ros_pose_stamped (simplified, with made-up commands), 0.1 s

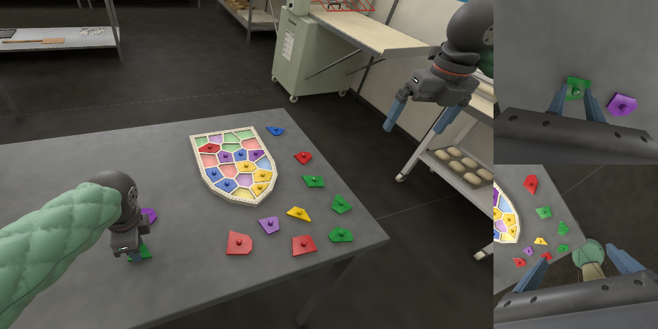R 638 69 307, 0 0 -100, 0 -100 0, 110. L 484 694 22, 0 -1 -100, 97 22 0, 32. Base. Camera 177 482 615, 72 -7 -69, -3 -100 8
right_pose: {position: {x: 0.6383, y: 0.0686, z: 0.3069}, orientation: {x: 1.000, y: 0.000, z: -0.001, w: 0.001}}
right_gripper: {position: 0.1100}
left_pose: {position: {x: 0.4844, y: 0.6938, z: 0.0217}, orientation: {x: 0.623, y: 0.782, z: -0.003, w: 0.001}}
left_gripper: {position: 0.0319}
base: {forward: 0.0000, left: 0.0000, turn_left: 0.000}

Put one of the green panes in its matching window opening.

right_pose: {position: {x: 0.6381, y: 0.0684, z: 0.3070}, orientation: {x: 1.000, y: 0.000, z: -0.001, w: 0.001}}
left_pose: {position: {x: 0.4840, y: 0.6932, z: 0.0202}, orientation: {x: 0.623, y: 0.782, z: -0.001, w: 0.001}}
